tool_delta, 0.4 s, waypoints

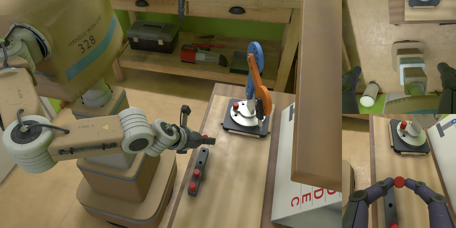R 38 671 504, 49 72 49, 85 -26 -47, 16, tips 0 -16 147, 0 17 147. L 14 425 862, 0 100 0, -30 0 -96, 126, tips 0 75 146, 0 -74 147. Base. Camera 788, -7 74 67, 100 9 0

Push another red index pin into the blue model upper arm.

R566503528460537479485t500504498i500493498 L500500500 B500500500
